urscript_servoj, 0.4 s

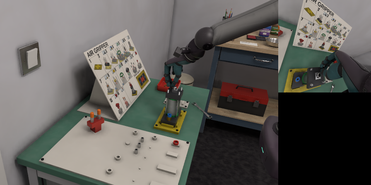R joints 12 8 10 113 -37 31 56, 511 -61 151, -1 0 -100, 85 -52 -1, 0, tips 15 39 124, 24 54 126, 6 54 125, -10 43 56, -22 42 51. Torso joints 634. Base. Camera 344 881 588, 27 -85 -46, -94 -33 6
servoj([0.2024, 0.1373, 0.1681, 1.9788, -0.6456, 0.5402, 0.9827])
rq_move(255)
set_thumb([0.015, 0.039, 0.124])
set_index([0.024, 0.054, 0.126])
set_middle([0.006, 0.054, 0.125])
set_ring([-0.010, 0.043, 0.056])
set_little([-0.022, 0.042, 0.051])
set_torso([0.634])
set_base([0.000, 0.000, 0.0000])

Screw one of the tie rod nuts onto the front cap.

servoj([0.0097, 0.2549, 0.1113, 1.8342, -0.7889, 0.9787, 1.6668])
set_thumb([0.016, 0.048, 0.121])
set_index([0.022, 0.047, 0.123])
set_middle([0.006, 0.049, 0.123])
set_little([-0.021, 0.041, 0.052])
